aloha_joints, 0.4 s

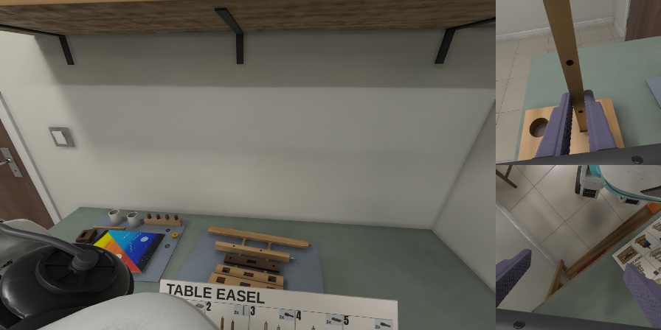R joints 116 42 -61 121 -45 115 -85, 253 -171 1222, 0 0 -100, 0 100 0, 128. L joints 53 141 -129 125 -151 69 159, -200 644 927, -62 54 -57, 66 75 0, 17. Torso joints 399. Base. Head 55 25. Camera 123 76 1401, 52 74 -42, 82 -57 0
[0.917, 2.453, -2.246, 2.188, -2.642, 1.197, 2.773, 0.13, 2.032, 0.738, -1.060, 2.114, -0.780, 2.011, -1.484, 1.00, 0.399, 0.000, 0.000, 0.000, 0.960, 0.436]

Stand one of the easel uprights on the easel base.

[0.937, 2.434, -2.266, 2.173, -2.642, 1.205, 2.786, 0.00, 2.032, 0.738, -1.060, 2.114, -0.780, 2.011, -1.484, 1.00, 0.399, 0.000, 0.000, 0.000, 0.960, 0.436]
